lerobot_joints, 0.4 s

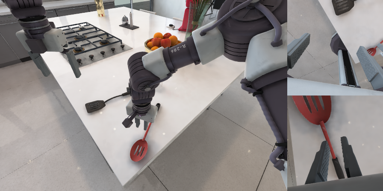R joints 117 -3 -120 105 -53 18 34, 437 35 48, 0 0 -100, 31 95 0, 25. L joints -34 146 43 90 -82 44 130, 494 321 279, 0 0 -100, 0 -100 0, 104. Torso joints 729. Head 4 44. Camera 138 8 534, 71 5 -70, 7 -100 0
{"right_j1.pos": 117.1, "right_j2.pos": -2.9, "right_j3.pos": -120.4, "right_j4.pos": 104.9, "right_j5.pos": -52.6, "right_j6.pos": 18.4, "right_j7.pos": 34.4, "right_grip.pos": 24, "left_j1.pos": -33.5, "left_j2.pos": 146.3, "left_j3.pos": 42.8, "left_j4.pos": 90.4, "left_j5.pos": -82.3, "left_j6.pos": 43.8, "left_j7.pos": 130.2, "left_grip.pos": 100, "t1.pos": 729.0, "pan.pos": 3.9, "tilt.pos": 44.0}

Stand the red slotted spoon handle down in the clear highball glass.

{"right_j1.pos": 116.5, "right_j2.pos": -0.3, "right_j3.pos": -122.5, "right_j4.pos": 103.6, "right_j5.pos": -52.6, "right_j6.pos": 18.6, "right_j7.pos": 30.9, "right_grip.pos": 24, "left_j1.pos": -33.5, "left_j2.pos": 146.2, "left_j3.pos": 42.8, "left_j4.pos": 90.5, "left_j5.pos": -82.3, "left_j6.pos": 43.7, "left_j7.pos": 130.2, "left_grip.pos": 100, "t1.pos": 729.0, "pan.pos": 3.9, "tilt.pos": 44.1}
